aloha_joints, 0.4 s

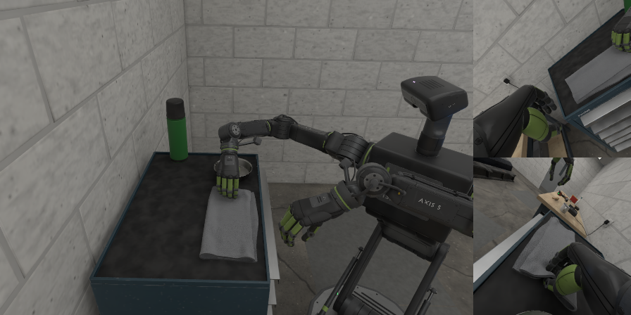R joints 134 94 -122 93 122 -70 -49, 414 -453 18, 11 12 -99, 69 71 16, 12, tips 15 31 125, 21 58 126, 4 58 126, -12 58 122, -27 59 109. L joints 111 12 -87 80 87 -58 30, 536 -105 142, 12 -12 -99, -70 69 -17, 26, tips 15 -26 124, 21 -67 125, 4 -68 126, -13 -68 122, -28 -70 109. Torso joints 349. Camera 1040 188 673, -61 -62 -49, -72 70 2
[1.936, 0.215, -1.526, 1.403, 1.519, -1.013, 0.531, 0.27, 0.015, -0.026, 0.124, 0.021, -0.067, 0.125, 0.004, -0.068, 0.126, -0.013, -0.068, 0.122, -0.028, -0.070, 0.109, 2.331, 1.638, -2.127, 1.620, 2.131, -1.218, -0.855, 0.12, 0.015, 0.031, 0.125, 0.021, 0.058, 0.126, 0.004, 0.058, 0.126, -0.012, 0.058, 0.122, -0.027, 0.059, 0.109, 0.349]

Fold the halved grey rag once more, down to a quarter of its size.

[1.935, 0.214, -1.526, 1.401, 1.519, -1.014, 0.530, 0.28, 0.015, -0.026, 0.125, 0.021, -0.067, 0.125, 0.004, -0.068, 0.126, -0.013, -0.068, 0.122, -0.028, -0.070, 0.109, 2.325, 1.644, -2.135, 1.620, 2.143, -1.197, -0.874, 0.00, 0.015, 0.039, 0.124, 0.021, 0.050, 0.125, 0.004, 0.049, 0.125, -0.013, 0.048, 0.122, -0.028, 0.051, 0.109, 0.349]
